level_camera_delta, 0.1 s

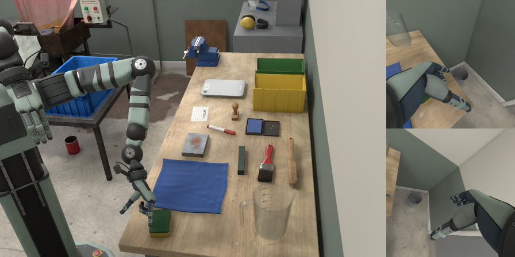R -396 488 744, 0 100 0, 55 0 -83, 81, tips 13 -10 103, 18 89 104, 3 90 105, -11 90 102. L -239 892 814, -42 69 -59, -90 -23 37, 61, tips 13 11 103, 13 -89 104, 5 -37 63, -9 -34 55. Camera 980, -4 57 82, 100 7 0

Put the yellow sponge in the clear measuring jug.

R500500500500500500500 L511495515502489495499t500500500i500500500m500500500r500500500
